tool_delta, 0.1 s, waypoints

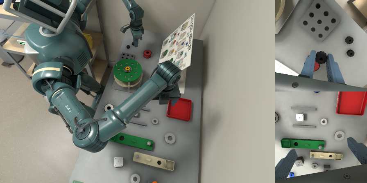R 108 620 310, -1 100 0, 100 1 6, 110. L 11 765 808, -1 100 -1, -25 1 97, 23. Base. Camera 883, 3 86 51, 100 -3 0

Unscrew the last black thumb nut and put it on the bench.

R500500500500500499500 L492521508499499510495 B500501500
